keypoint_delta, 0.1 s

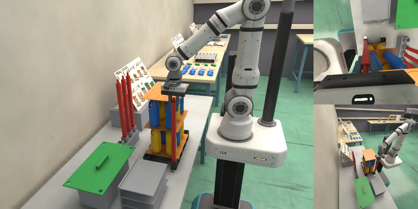R 59 504 996, -1 100 0, -95 -1 32, 19. Base. Camera 868, -2 43 90, 100 5 0

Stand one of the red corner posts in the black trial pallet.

R500502500495500502506500498 B500500500
